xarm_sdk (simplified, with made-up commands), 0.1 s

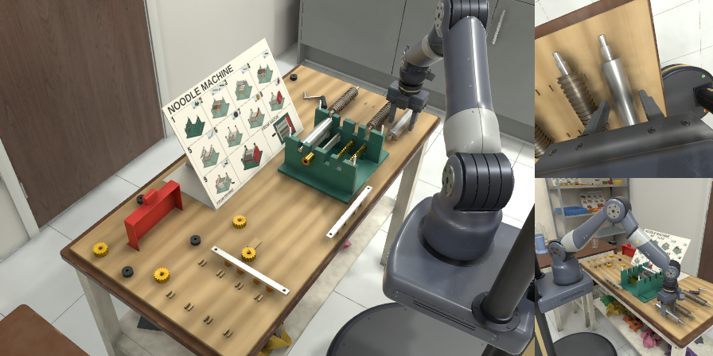R 332 -471 786, 0 0 -100, -99 11 0, 54. Base. Camera 46 876 1791, 35 -63 -69, -87 -50 1
arm.set_servo_cartesian([331.5, -470.9, 786.1, -179.9, 0.1, -96.1])
arm.set_gripper_position(421)
base.move(0.0, 0.0, 0.0)

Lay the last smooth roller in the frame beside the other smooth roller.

arm.set_servo_cartesian([331.5, -470.9, 786.5, -179.9, 0.1, -95.6])
arm.set_gripper_position(112)
